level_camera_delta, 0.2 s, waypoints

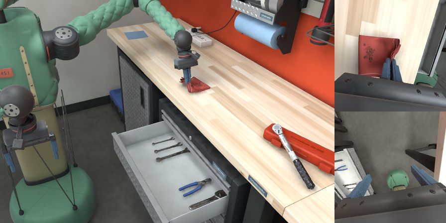R -390 635 670, 0 100 0, -89 0 -45, 110. L 111 743 1372, 14 97 -22, -89 3 -45, 4. Camera 1139, 0 56 83, 100 -1 0

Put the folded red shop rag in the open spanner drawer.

R498500500500500500500 L495484499498500503496
